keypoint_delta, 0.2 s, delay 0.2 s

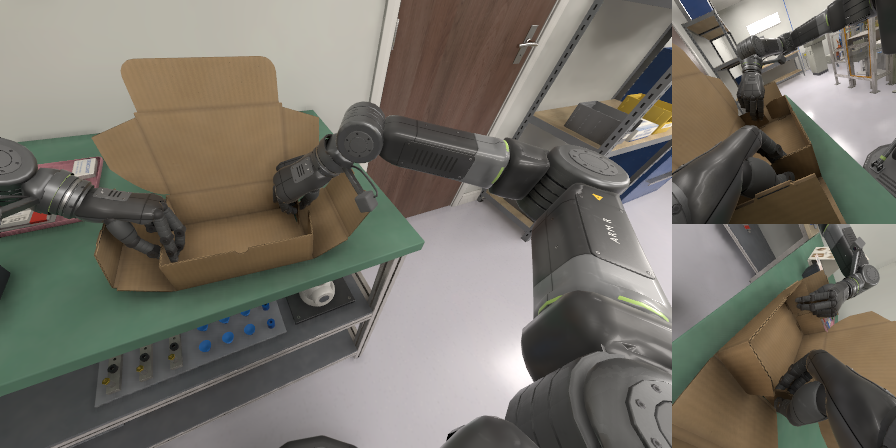R -48 390 419, -5 91 41, -95 9 -30, 1, tips 13 38 124, 20 54 125, 2 54 126, -11 43 56, -23 42 51. L -251 396 289, 33 93 -15, -89 25 -38, 0, tips 15 -39 124, 24 -50 126, 6 -51 125, -10 -42 56, -21 -42 51. Base. Head -32 38. Camera 443, 6 72 69, 100 -9 0

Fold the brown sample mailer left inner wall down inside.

R500500501519499506480502494t501490500i502511501m502512500r500498505l502498504 L499509502500499496500499496t504468484i494519491m499515491r499500501l500500501 B500500500
